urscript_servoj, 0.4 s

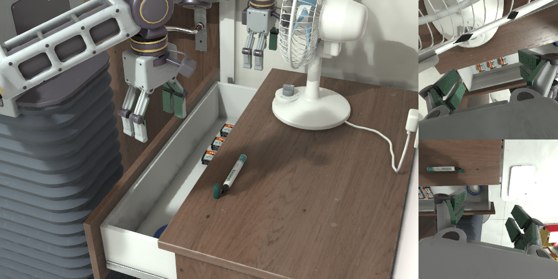R joints 105 56 -84 103 -78 106 -113, 535 -262 1201, 0 0 -100, -31 -95 1, 90. L joints 64 45 -47 100 74 -115 44, 576 255 1093, 0 0 -100, 0 -100 0, 112. Torso joints 386. Camera 972 -1040 1770, -32 76 -57, 93 38 -2
servoj([1.8344, 0.9728, -1.4728, 1.7948, -1.3531, 1.8466, -1.9685]) # right
rq_move(49) # right
servoj([1.1174, 0.7869, -0.8267, 1.7401, 1.2990, -2.0120, 0.7720]) # left
rq_move(0) # left
set_torso([0.386])

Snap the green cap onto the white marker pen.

servoj([1.7794, 0.8941, -1.5089, 1.7554, -1.4032, 1.7618, -1.6782]) # right
rq_move(90) # right
servoj([1.1169, 0.7883, -0.8260, 1.7405, 1.2998, -2.0113, 0.7713]) # left
